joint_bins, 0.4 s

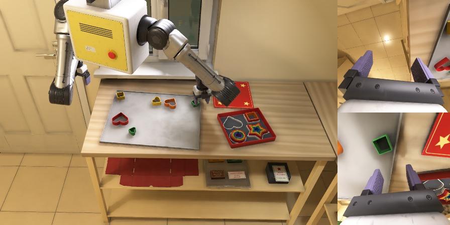R joints -4 57 -38 110 41 -69 3, 289 -364 79, 0 0 -100, 61 -80 0, 56. L joints -42 -9 25 138 10 -96 -23, 111 324 148, 0 0 -100, 0 -100 0, 94. Torso joints 653. Base. Camera -1067 -747 1319, 66 29 -69, 40 -92 0

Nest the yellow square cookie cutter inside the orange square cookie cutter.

134 94 111 146 94 94 155 153 128 128 128 128 128 128 128 255 128 128 128 128
